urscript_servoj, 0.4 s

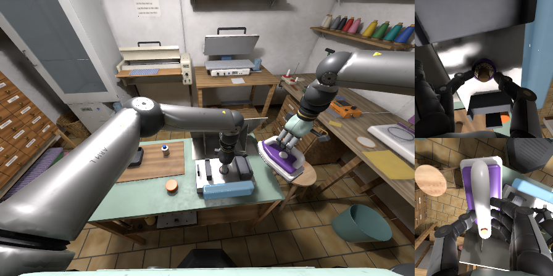R joints 131 50 -131 105 -76 22 18, 516 -340 278, 0 0 -100, -51 86 0, 22, tips 0 -21 145, 23 18 146, 0 18 146, -23 18 146. L joints 93 -8 -112 69 -70 10 160, 525 -92 98, 0 0 -100, -99 17 0, 35, tips 0 27 145, 23 -102 129, 0 -26 147, -23 -100 131. Torso joints 760. Base. Camera 138 -4 709, 70 0 -71, -1 -100 0
servoj([2.2778, 0.8716, -2.2813, 1.8288, -1.3274, 0.3811, 0.3114]) # right
rq_move(211) # right
set_thumb([0.000, -0.021, 0.145]) # right
set_index([0.023, 0.018, 0.146]) # right
set_middle([0.000, 0.018, 0.146]) # right
set_ring([-0.023, 0.018, 0.146]) # right
servoj([1.6224, -0.1481, -1.9609, 1.2115, -1.2142, 0.1823, 2.7860]) # left
rq_move(184) # left
set_thumb([0.000, 0.027, 0.145]) # left
set_index([0.023, -0.102, 0.129]) # left
set_middle([0.000, -0.026, 0.147]) # left
set_ring([-0.023, -0.100, 0.131]) # left
set_torso([0.760])
set_base([0.000, 0.000, 0.0000])

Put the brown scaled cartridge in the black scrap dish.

servoj([2.2835, 0.8712, -2.2791, 1.8299, -1.3327, 0.3849, 0.3114]) # right
rq_move(241) # right
set_thumb([0.000, 0.009, 0.130]) # right
set_index([0.023, 0.002, 0.140]) # right
set_middle([0.000, 0.002, 0.140]) # right
set_ring([-0.023, 0.002, 0.140]) # right
servoj([1.6223, -0.1468, -1.9604, 1.2143, -1.2137, 0.1808, 2.7873]) # left
rq_move(208) # left
set_thumb([0.000, 0.021, 0.145]) # left
set_index([0.023, -0.102, 0.130]) # left
set_middle([0.000, -0.018, 0.147]) # left
set_ring([-0.023, -0.102, 0.130]) # left
set_base([0.000, 0.000, 0.0003])
